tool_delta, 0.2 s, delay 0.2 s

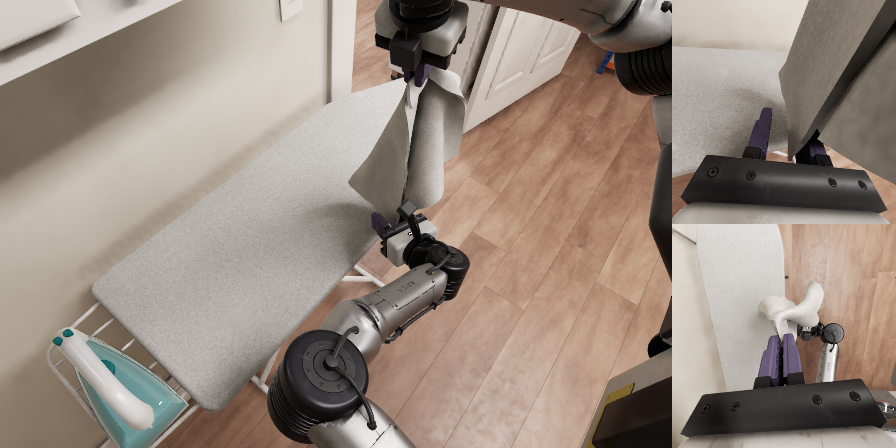R 118 334 498, 18 94 30, 86 0 -52, 4. L 113 673 499, -49 25 84, 86 0 50, 30. Base. Camera 1640, 2 81 58, 100 -2 0

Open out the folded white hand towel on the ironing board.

R500500500500500500496 L500500500500500500470 B500500500
